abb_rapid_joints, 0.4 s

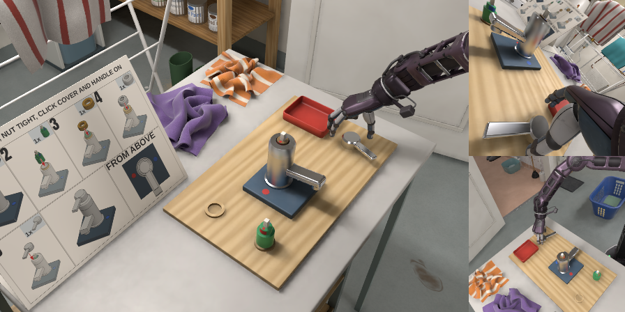R joints 5 100 -69 65 20 35 77, 271 -632 913, 0 0 -100, 100 -1 0, 74, tips 13 -4 104, 20 82 105, 5 83 105, -8 34 51, -18 34 46. Torso joints 730. Base. Camera 427 247 1683, 9 -70 -71, -99 -14 1
MoveAbsJ [4.6,99.8,-68.8,65.0,20.5,34.8,77.1], vmax, fine, tool0;
g_MoveTo 74.2;
Set_thumb [12.6,-4.0,104.4];
Set_index [20.4,82.4,105.3];
Set_middle [5.2,83.3,105.2];
Set_ring [-8.0,34.1,50.8];
Set_little [-18.4,33.7,45.8];
Set_torso [730.0];
Set_base [0.0,0.0,0.0];

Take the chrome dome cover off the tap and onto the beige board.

MoveAbsJ [0.2,112.5,-58.6,84.3,18.1,22.2,88.4], vmax, fine, tool0;
g_MoveTo 72.0;
Set_thumb [12.5,-3.3,104.5];
Set_index [20.2,81.3,105.5];
Set_middle [5.1,82.4,105.5];
Set_ring [-8.0,34.2,52.5];
Set_little [-18.0,33.6,48.3];
Set_base [0.0,0.1,0.0];
